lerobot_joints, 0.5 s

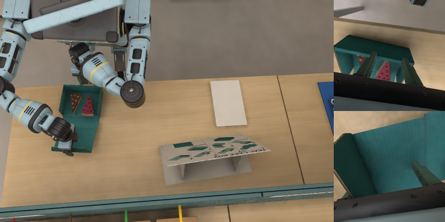R joints 114 15 -88 80 81 -88 -24, 562 -42 798, 2 0 -100, -100 1 -2, 96. L joints 116 3 -94 137 74 -99 132, 261 -2 828, 21 0 -98, 1 100 0, 56. Torso joints 334. Base. Camera 904 338 2090, -37 4 -93, -2 100 5
{"right_j1.pos": 113.8, "right_j2.pos": 14.8, "right_j3.pos": -88.2, "right_j4.pos": 80.1, "right_j5.pos": 81.1, "right_j6.pos": -87.8, "right_j7.pos": -23.9, "right_grip.pos": 87, "left_j1.pos": 115.9, "left_j2.pos": 3.4, "left_j3.pos": -94.2, "left_j4.pos": 136.8, "left_j5.pos": 73.6, "left_j6.pos": -99.3, "left_j7.pos": 131.9, "left_grip.pos": 51, "t1.pos": 333.8, "forward.pos": 0.0, "left.pos": 0.0, "turn_left.pos": 0.0}

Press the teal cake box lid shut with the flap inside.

{"right_j1.pos": 113.8, "right_j2.pos": 14.8, "right_j3.pos": -88.2, "right_j4.pos": 80.0, "right_j5.pos": 81.1, "right_j6.pos": -87.8, "right_j7.pos": -24.1, "right_grip.pos": 87, "left_j1.pos": 114.7, "left_j2.pos": 3.7, "left_j3.pos": -96.3, "left_j4.pos": 136.2, "left_j5.pos": 71.1, "left_j6.pos": -98.5, "left_j7.pos": 131.3, "left_grip.pos": 51, "t1.pos": 333.6, "forward.pos": -0.1, "left.pos": 0.0, "turn_left.pos": 0.0}
